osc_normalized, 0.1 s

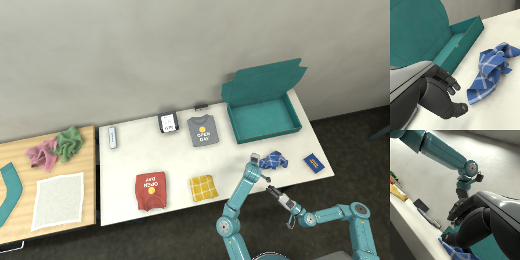R 584 16 62, 72 43 -54, 42 35 84, 28, tips 15 25 125, 21 68 126, 4 68 125. L 740 64 91, 0 -8 -100, -91 41 -3, 30, tips 15 -24 125, 21 -70 126, 4 -69 125. Base. Camera 430 396 1344, 43 -3 -90, -18 -98 -5

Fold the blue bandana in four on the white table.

[0.000, 0.000, 0.000, 0.000, 0.000, 0.000, 0.42, 0.000, 0.000, 0.000, 0.000, 0.000, 0.000, 0.000, 0.000, 0.000, 0.000, 0.000, 0.000, 0.000, 0.000, 0.000, 0.37, 0.000, 0.000, 0.000, 0.000, 0.000, 0.000, 0.000, 0.000, 0.000, 0.000, -0.023, 0.000]
